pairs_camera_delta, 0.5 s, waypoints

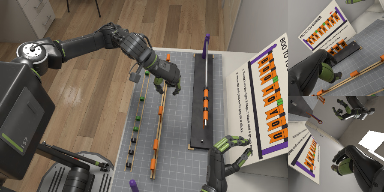R 264 137 627, 90 -43 9, -43 -84 32, 6, tips 15 36 125, 21 58 125, 4 58 125, -13 58 122, -28 60 109. L 86 -15 852, 8 59 81, -98 -8 16, 18, tips 16 -24 124, 15 -69 126, 6 -44 74, -10 -40 66, -22 -39 60. Base. Camera 844, -7 -58 -81

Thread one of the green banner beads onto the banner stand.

R: position x=+0 y=+0 z=+0 grip=+1 index index_x=+0 index_y=-1 index_z=+0 middle middle_x=+0 middle_y=+0 middle_z=+0 ring ring_x=+0 ring_y=+0 ring_z=+0 little little_x=+0 little_y=+0 little_z=+0 | L: position x=-82 y=-30 z=+55 rotation rx=+0.1 ry=-0.4 rz=+0.3 grip=-1 thumb thumb_x=+0 thumb_y=+0 thumb_z=+0 index index_x=+0 index_y=+0 index_z=+0 middle middle_x=+0 middle_y=+0 middle_z=+0 ring ring_x=+0 ring_y=+0 ring_z=+0 little little_x=+0 little_y=+0 little_z=+0 | base forward=+0 left=+0 turn_left=+0.0
